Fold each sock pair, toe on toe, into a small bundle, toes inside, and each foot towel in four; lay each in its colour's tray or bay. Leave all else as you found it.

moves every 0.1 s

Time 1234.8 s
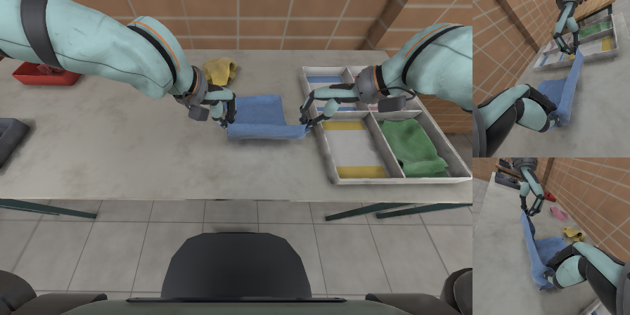C563 R541574314480595477434504575000t512538602i518548605m504546604e624540262 L492573314510598485434495425000t511464603i518455605m504455604e405501288 E500549

R500517484502495500500 L500519481501505499500
R500519484502495500500 L500521481501505499500
R500520484503495500500 L500521481501505498500
R500520482503496500500 L500520482502505498500
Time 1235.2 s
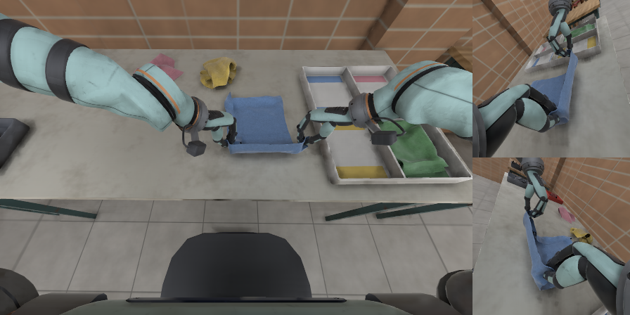C563 R541583307482596479428501570000t512538602i518548605m504546604e626542257 L492583306511598486428498430000t511464603i518455605m504455604e403507292 E500549

R499520481503496500500 L500519482502504498500
R499518486502496499500 L500516485501503499500
R500516491501497499500 L498513490500503500500
R499515493501498499500 L498511492500503500500
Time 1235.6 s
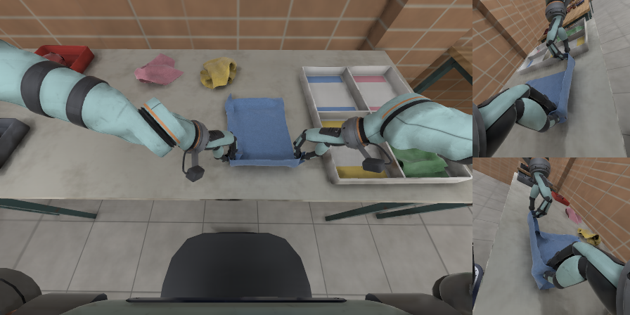C563 R541592301483597482425499566000t512538602i518548605m504546604e628544254 L492591300512598487425500434000t511464603i518455605m504455604e402515295 E500549

R499516492501498499500 L498510492500502500500
R499516492502497499500 L498510492500502500500
R499516492502497498500 L499511492500502500500
R499516492501498498500 L499511491500502500500e502510504
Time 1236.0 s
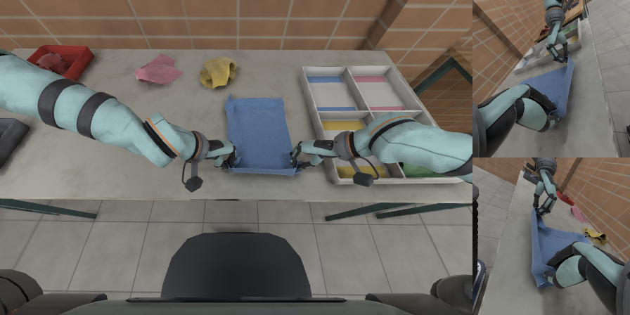C563 R541599298486598483422499563000t512538602i518548605m504546604e628549253 L491596297511598486423500437000t511464603i518455605m504455604e402521296 E500549

R499514492501498499500 L499510492500502500500
R499507494 L499506495
L499501497500501500500
hold
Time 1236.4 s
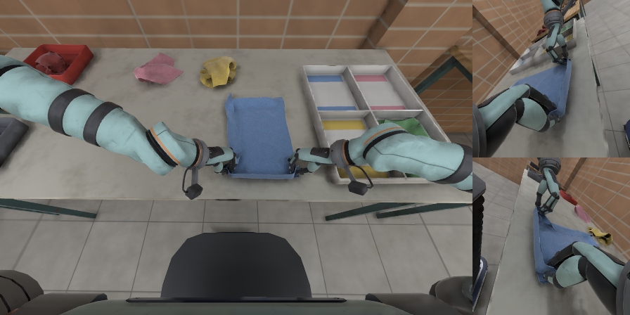C563 R541603296487598484421499562000t512538602i518548605m504546604e628551252 L491599294511598486421500438000t511464603i518455605m504455604e402523297 E500549

hold
hold
Re499488505
Re497478509
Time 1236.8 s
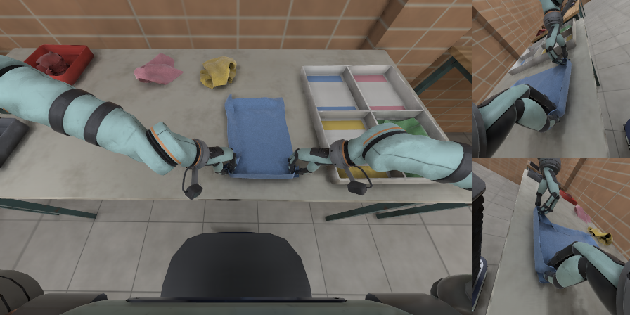C563 R541603296487598484421499562000t512538602i518548605m504546604e628548253 L491599295511598486421500439000t511464603i518455605m504455604e402523297 E500549

Re497476509
R500499499e497476509
Re496478509
Re495480509
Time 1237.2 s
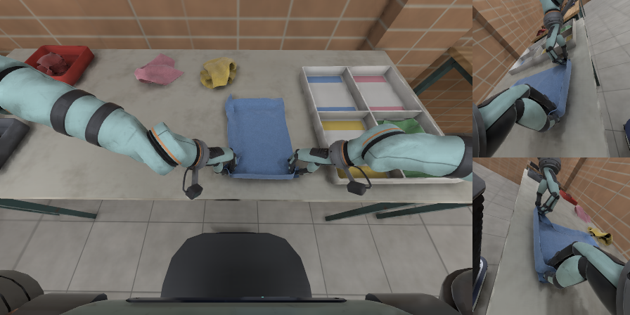C563 R541604296487598484421499562000t512538602i518548605m504546604e627538256 L491600295511598486421500439000t511464603i518455605m504455604e403523297 E500549

Re496481508
Re494483509
Re495483509
Re494484509 Le500499500
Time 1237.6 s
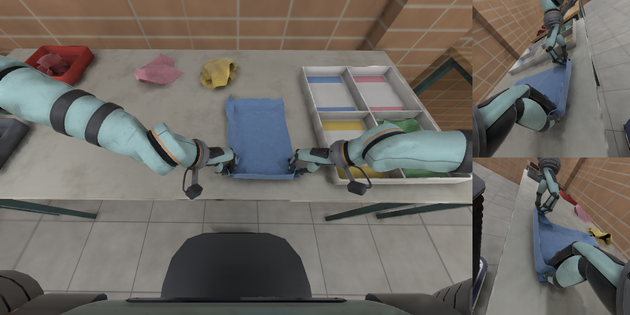C563 R541604296486598484421499562000t512538602i518548605m504546604e625530259 L491599295511598486421500439000t511464603i518455605m504455604e403523297 E500549

Re493485508
hold
hold
hold
L500498499
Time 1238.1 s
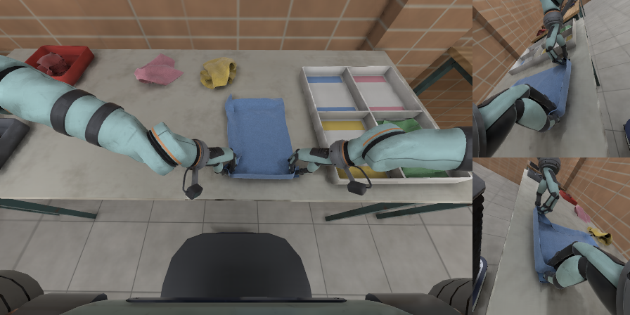C563 R541604296487598484421499562000t512538602i518548605m504546604e623526261 L491599295511598486421500439000t511464603i518455605m504455604e403523297 E500549

hold
R499498498500499500500
R500497494500495499500
R502497491500492499500
R502497490500491500500
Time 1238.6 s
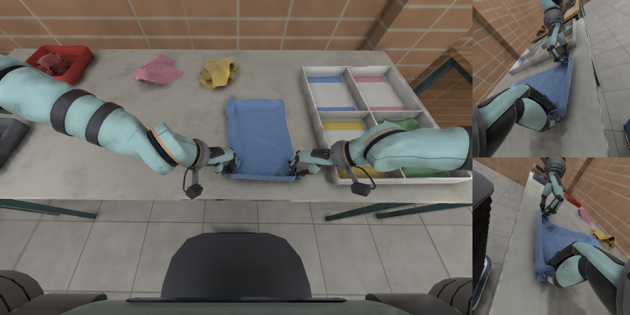C563 R541603295488598483418500558000t512538602i518548605m504546604e623525260 L491599295511598486421500439000t511464603i518455605m504455604e403523297 E500549

R501497491500492500500t503511495e499496500
Rt502504498i500493497m499500500e500496501
R500498498500499500500t501494501i500501499m499505501
Rt501488502i500504500m499508501
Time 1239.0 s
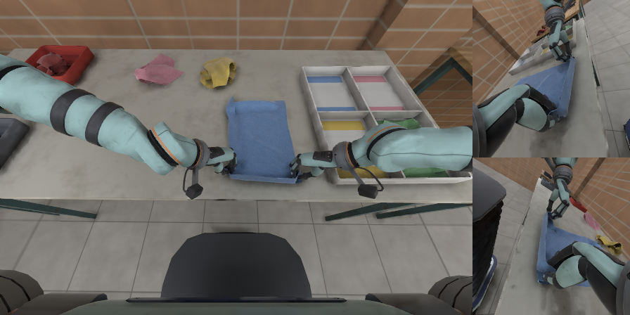C563 R542603292489598482414500550000t512536603i518549605m503547604e623524260 L491599295511598486421500439000t511464603i518455605m504455604e403523297 E500549

Rt500488502i500505501
Ri500504501m500504501
Rt500495501i500504501m500503501
Rt500492500i500508500m500508500
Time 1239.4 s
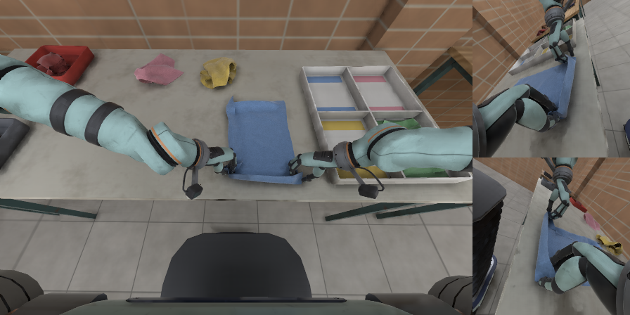C563 R542603292489598482414500550016t512525604i518553605m503553605e623524259 L491599295511598486421500439000t511464603i518455605m504455604e403523297 E500549

hold
hold
hold
hold
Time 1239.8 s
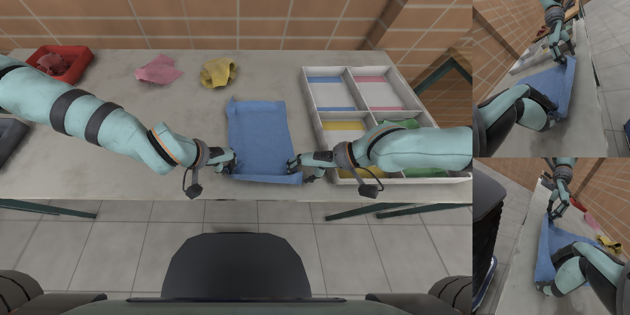C563 R542603292489598482414500550030t512518604i518561605m503561605e623524259 L491599295511598486421500439000t511464603i518455605m504455604e403523297 E500549

R499497499t500499500i500501500m500501500
R499490499
R499484499t500498500i500501500
R499482499
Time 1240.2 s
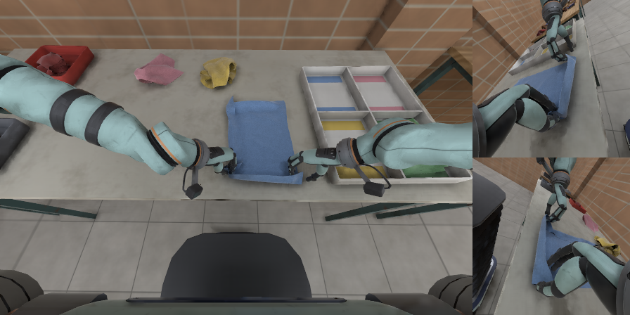C563 R542598292489598482414500550032t512517604i518562605m503562605e624522258 L491599295511598486421500439000t511464603i518455605m504455604e403523297 E500549

R499482500i500501500m500501500
R499483501i500501500
R497484506501500501500t500499500i500502500m500502500
R489489520504500503500
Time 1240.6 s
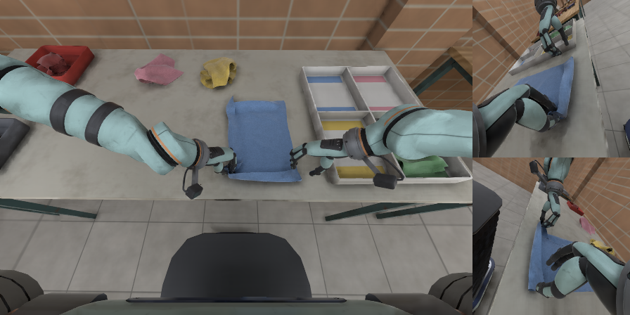C563 R541591295488598484414498550035t512516604i518563605m503563605e624520256 L491599295511598486421500439000t511464603i518455605m504455604e403523297 E500549

R482493533507499505500t500498500
R481494538507499506500
R481493538508500506500i500501500m501501500e486503527
R480491537509500506500e485502526
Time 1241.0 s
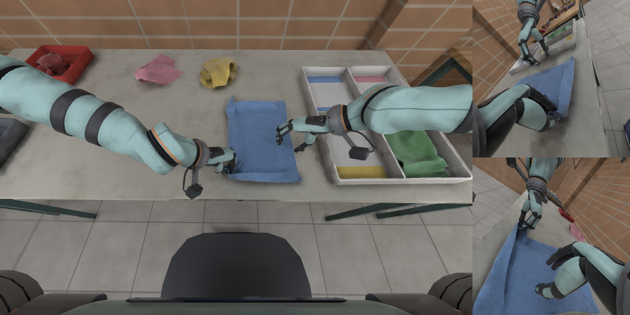C563 R532589312480598494414485548037t512514604i518564605m503564605e619521267 L491599295511598486421500439000t511464603i518455605m504455604e403523297 E500549

R479490537508499506500t501499500m500501500
R479492539508500505500
R479496539508500505500
R480501537507500505500t500499500
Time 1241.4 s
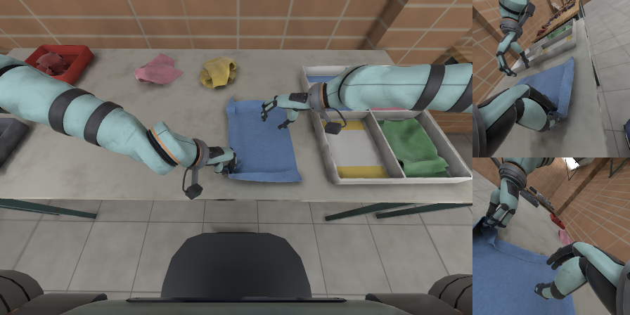C563 R523586330473596504415474545038t513514604i518565605m503565605e613525278 L491599295511598486421500439000t511464603i518455605m504455604e403522297 E500549

R480504537507500505500
R479506537506500505500
R479506537506500504500
R480506536506500504500
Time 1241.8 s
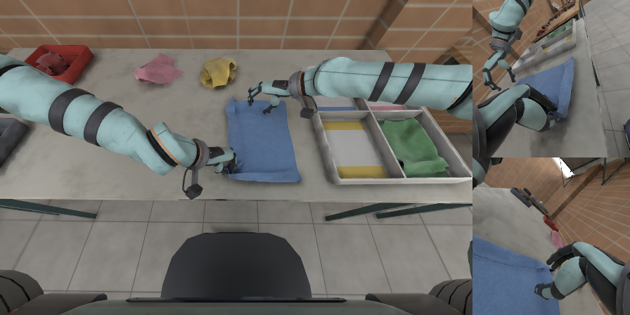C563 R514589347467594511416465542039t513513604i518565605m503565605e605536288 L491599295511598486421500439000t511464603i518455605m504455604e403522297 E500549

R480506536506500504500e475529519
R480507536506500504500e473530517
R482506531506500504500e474529514
R490503516
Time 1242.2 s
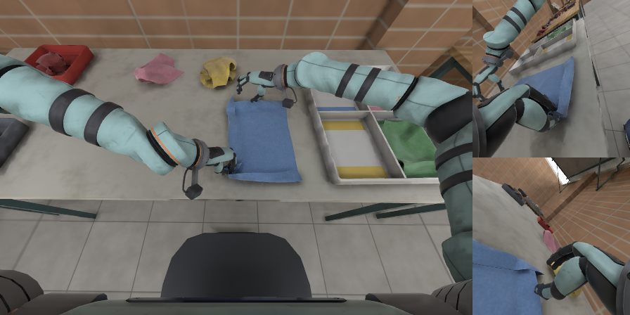C563 R507592361462591517418458538039t513513604i518565605m503565605e594548295 L491599295511598486421500439000t511464603i518455605m504455604e403523297 E500549

R497500503
hold
hold
hold
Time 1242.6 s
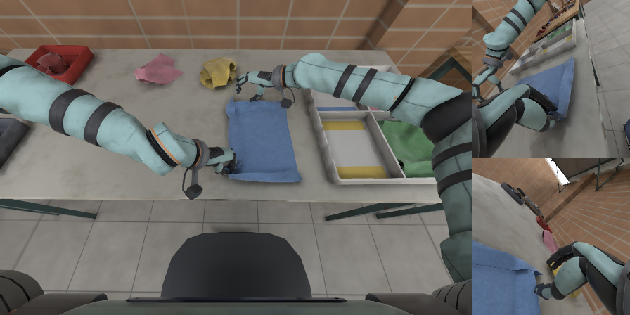C563 R506592362461590518418457538039t513513604i518565605m503565605e593549296 L491599295511598486421500439000t511464603i518455605m504455604e403523297 E500549

R493502505500495499500t500501500i500499500
R486504510500490498500t500502500m500498500
R484504511499489498500t500504500i500497500m500499500
R484502511499489498500t500502500i500498500m500498500
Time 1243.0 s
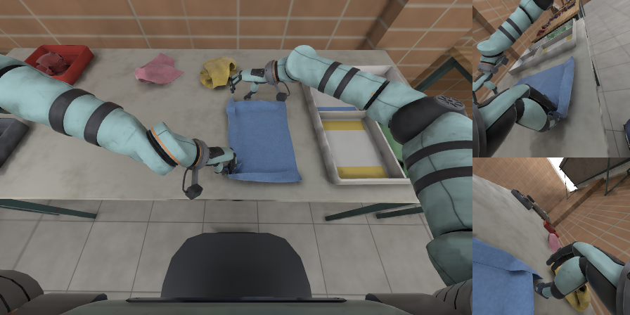C563 R501594367461592511412460527035t513515604i518563605m503564605e584554299 L491599295511598486421500439000t511464603i518455605m504455604e403523296 E500549

R484502509500489498500t500503500i500497500m500499500
R486503507500490497500t500508499i499495499m500497500e462509508
R492505502500495498500t500501500i499500500m500499500e474509504
R497509499t500498500i500502500e488508500
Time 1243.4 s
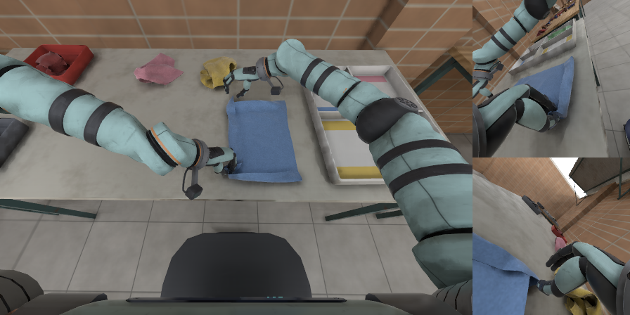C563 R496596369463593506409462516028t513520604i517559605m503562605e571558302 L491599294511598486421500439000t511464603i518455605m504455604e403523296 E500549

R499509498501500500500e492507500
R499510499
R499510499t500499500
R499509498
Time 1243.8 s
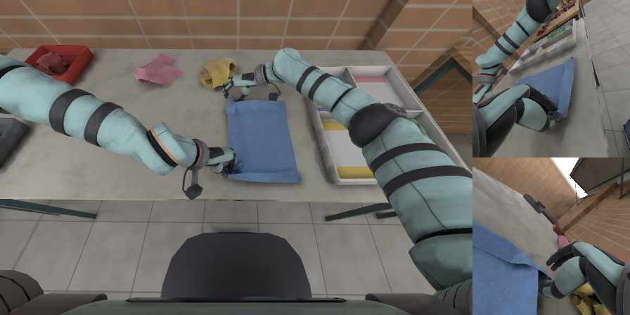C563 R495602369463593507409462516033t513516604i518562605m503562605e569561302 L491599295511598486421500439000t511464603i518455605m504455604e403523297 E500549

R500504498
hold
R500499499
R500499499
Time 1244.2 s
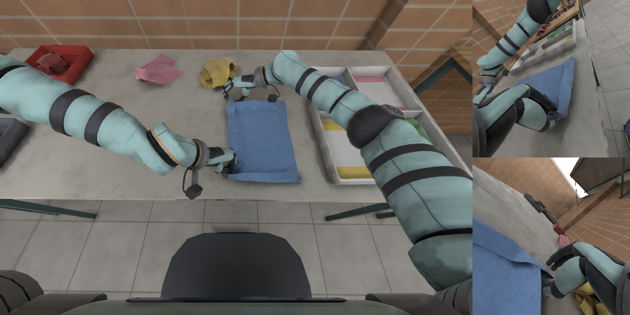C563 R495603370463593507409462516032t513517604i518563605m503562605e568562302 L491599295511598486421500439000t511464603i518455605m504455604e403523297 E500549

Rt500502500i500497500m500498500
Ri500498500m500499500
Rt500508499i500494499m500498500
Rt501515497i500490498m500495499
Rt501513497i500492498
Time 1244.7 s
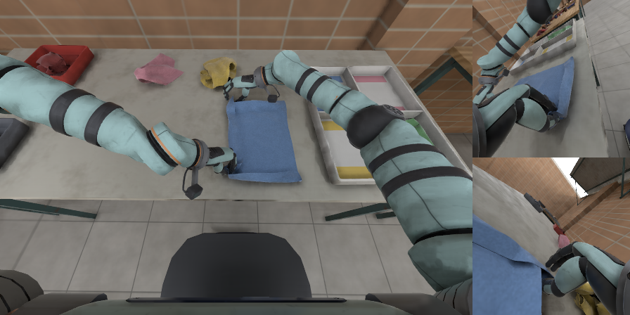C563 R495603369463593507409462516021t513524603i518556604m503560605e568562302 L491599295511598486421500439000t511464603i518455605m504455604e403523297 E500549

R499497498t501512497i499492498m500494499
Rt499494502i500503501m500500501
Rt499490503i500505502m500502501
R499498498t499498501i500500501m500499500
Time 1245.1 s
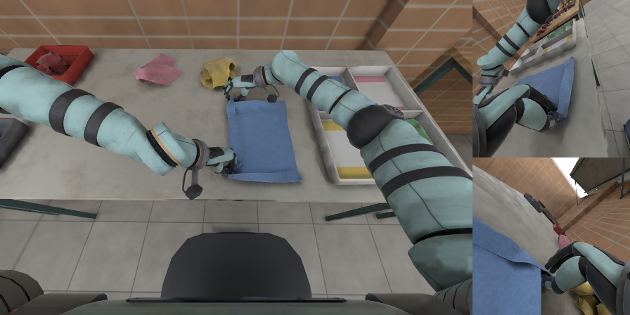C563 R495603369463593507409462516015t513527603i517554604m503557605e568562302 L491599295511598486421500439000t511464603i518455605m504455604e403523297 E500549

Rt501510497i500492498m500496499
Rt500499501i500500501m500499501
Rt500499501i500501501m500500501
Rt500503500i500498500m500498500
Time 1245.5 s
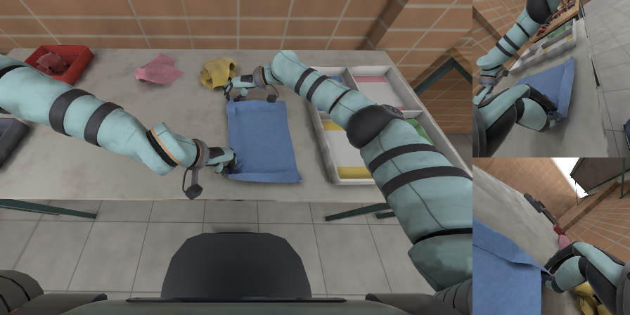C563 R494603369463593507409462516012t513529604i517552605m503555605e568562302 L491599295511598486421500439000t511464603i518455605m504455604e403523297 E500549

Rt499499501i500499500m500496500
R499498498t500503499i500496499m500497499
Rt499496501i500501501m500499500
Rt500497501m500499500
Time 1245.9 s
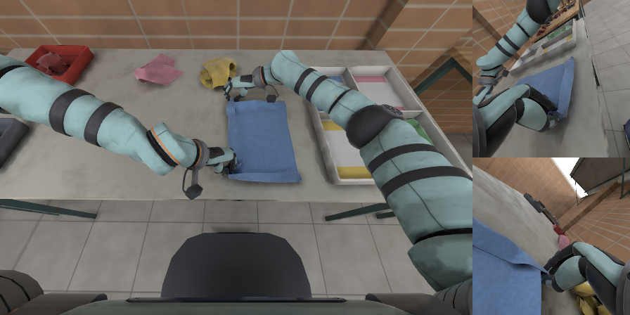C563 R494603369463593507409462516008t513530604i517550605m503552605e568562302 L491599295511598486421500439000t511464603i518455605m504455604e403523297 E500549

Rt500499501i500500501m500498501
Rt500502500i500498499m500499500
Rt501511497i500492498m500497499
Rt500502499i500498499m500499499
Rt501506498i500496499m500497499
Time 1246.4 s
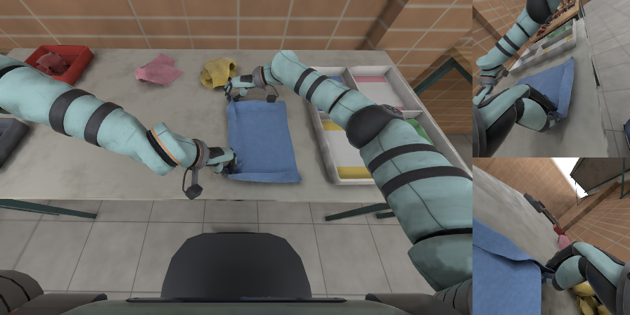C563 R494603369463593507409462516002t513533603i518546604m503549604e568562302 L491599295511598486421500439000t511464603i518455605m504455604e403523297 E500549

R500497498t501511496i499493497m500496499
Rt501514494i499490496m500495498
hold
Rm500497499
hold
Rt502513495
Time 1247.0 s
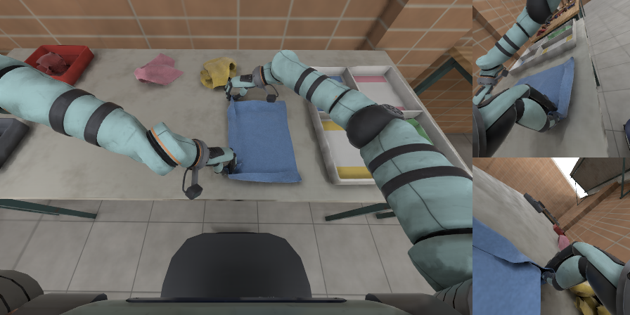C563 R494603369463593507409462516000t513535603i517546604m503545603e568562302 L491599295511598486421500439000t511464603i518455605m504455604e403523297 E500549

hold
Ri500489496
Rm501498499
Rt502514494
R501498497m501497499
hold
Rm500497499
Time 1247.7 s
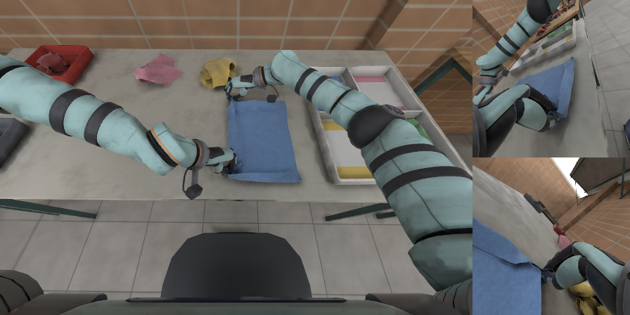C563 R494603369463593507409462516000t513535603i517546605m504544603e569562302 L491599295511598486421500439000t511464603i518455605m504455604e403523297 E500549

hold
hold
R499492499500502499500 L499494498500502500500
R498487500499504498500i500489496 L498489497501505500500
R498486500499504498500 L498487497501506501500
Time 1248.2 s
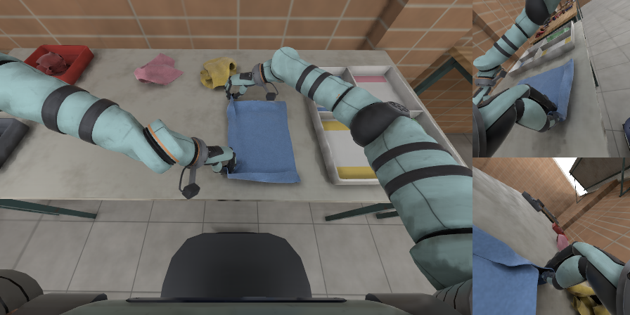C563 R494600369464593507409464519000t513535603i517546605m504544604e569560302 L491597294510599486419500442000t511464603i518455605m504455604e402520295 E500549

R498486500500504498500 L498487496501505501500
R498485501500505498500i498489495 L497487496501505501500
R498485501500505498500t501515494i498489495 L497487496501506501500
R497484501500504498500 L498488496501506500500
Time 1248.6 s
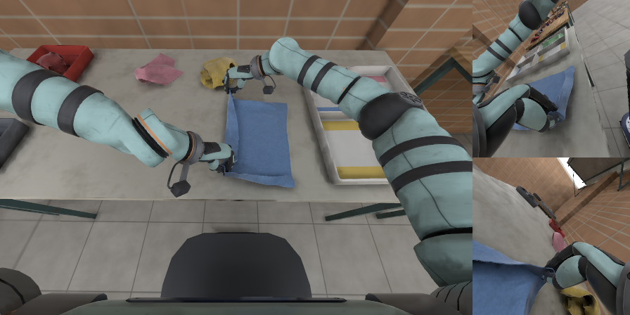C563 R493595370468594510409467526000t513535603i517545605m504544603e571555303 L489592293508599487414500449000t511464603i518455605m504455604e401513293 E500549

R497485500499504498500 L497489496501505500500i499510495
R494487500499504498500m500497499 L495490497501505501500
R491490501500504498500i500488495 L495491498501504501500
R491491500500504498500 L494493498501503501500
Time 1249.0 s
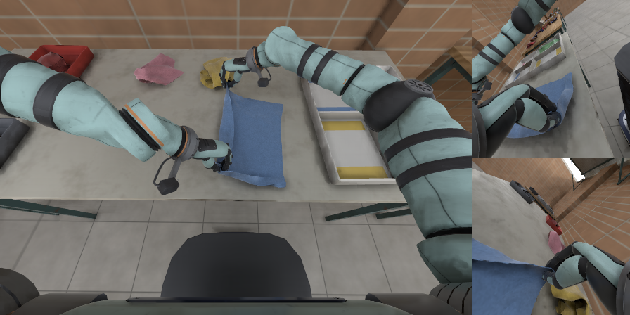C563 R490590371471595510410470532000t513535603i518546605m504544604e569550304 L487588293506599488411500455000t512464602i518456605m504455604e400508289 E500549

R492491500500504499500 L493493497501503501500
R492491500500504499500 L494493496502503501500
R492490501499504498500t501515493 L495493497502504501500
R491491501499504498500 L494494497501504501500
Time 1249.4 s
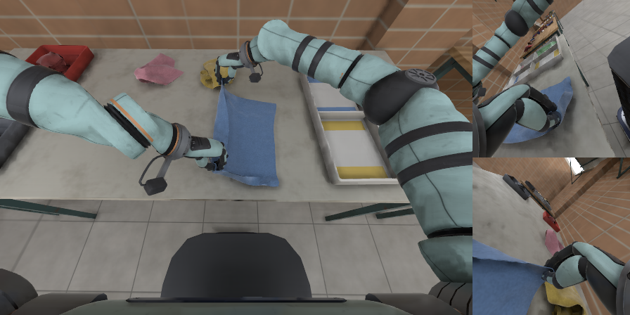C563 R487587372474596511411472537000t513536603i519545605m504544604e567545305 L485586292505599490409501459000t512464602i518456604m504455604e398504286 E500549

R490492501500504499500 L494494498501503501500
R494494500 L497496499
L500498499
hold
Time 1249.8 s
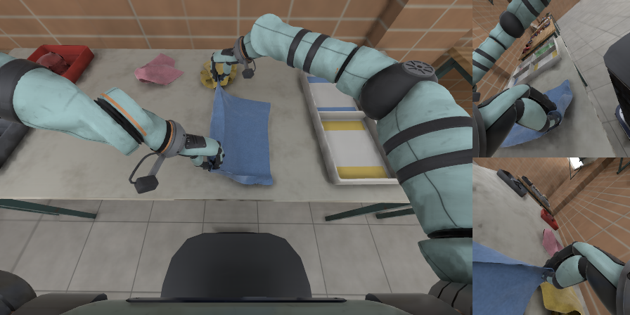C563 R484585373476596512413473541000t513536603i519545605m504544604e564543306 L483584292504600491407500462000t512464602i518456604m504455604e397502283 E500549

hold
hold
hold
L501499498
hold
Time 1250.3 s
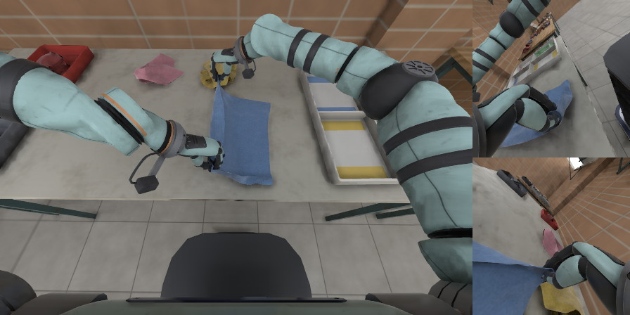C563 R484585373476596512413473541000t513536603i519545605m504544604e564543306 L483584292504600491407500462000t512464602i518456604m504455604e397502283 E500549

hold
R495503497499503498500 L494503500503502497500e490505496
R489507496498505496500 L487507501505504493500e487505491
R485507496498505495500 L484508502504504492500e487500489
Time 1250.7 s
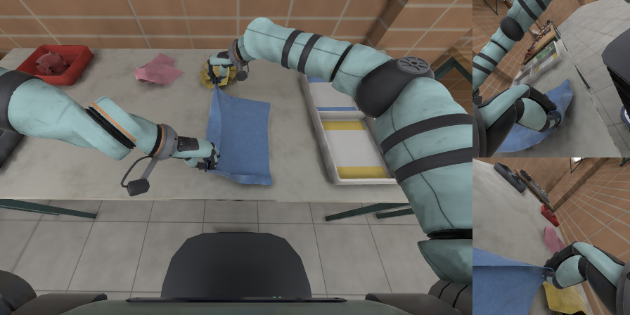C563 R481587372480597511414477545000t513536603i519545605m504544604e561542306 L479586293510599495406508466000t512464602i518456604m504455604e393503281 E500549

R485506496498505495500 L484507501504504492500e486505489
R486507496497505495500 L485508501504504492500e481514489
R487507498497506495500 L485509501504505492500
R486513499497507495500 L485517500505504491500
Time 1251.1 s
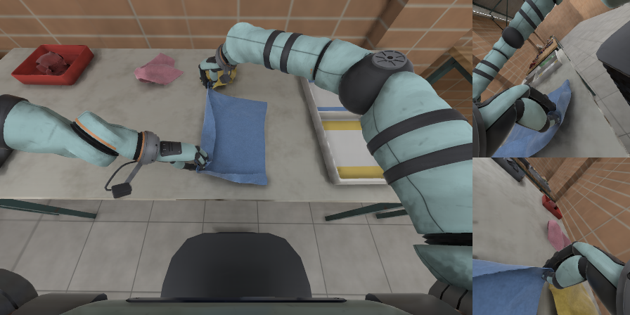C563 R475591372487599507416485552000t513536603i519545605m504544604e552540306 L473590294521598500406520473000t512464602i518456604m504455604e385508275 E500549

R485520499497508494500 L486525500506503489500
R483524499497509494500 L484528499507503488500
R484523498497509495500 L483527497507503489500
R492513497 L489516497504502493500
